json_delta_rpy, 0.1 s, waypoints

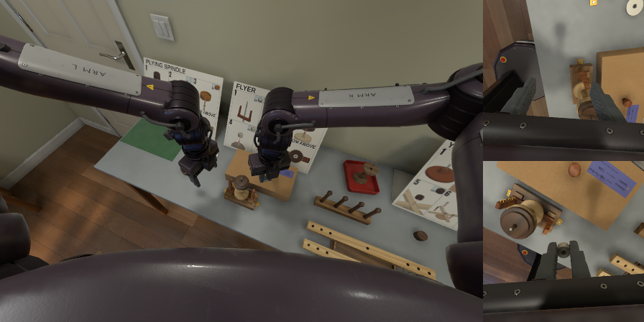R 414 -59 205, 0 0 -100, 27 -96 0, 17. L 410 134 223, 0 -1 -100, 86 -51 1, 74. Base. Head 3 57. Camera 127 4 754, 53 3 -84, 5 -100 0

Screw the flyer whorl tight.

{"right": {"position": {"x": 5.8, "y": 27.7, "z": 0.8}, "rotation": {"roll": 0.0, "pitch": 0.1, "yaw": -0.8}, "grip": 0.00}, "left": {"position": {"x": 0.1, "y": 29.0, "z": 1.0}, "rotation": {"roll": 0.2, "pitch": 0.2, "yaw": -1.5}}, "base": {"forward": 0.3, "left": 0.2, "turn_left": 0.0}, "head": {"pan": 0.6, "tilt": -0.2}}
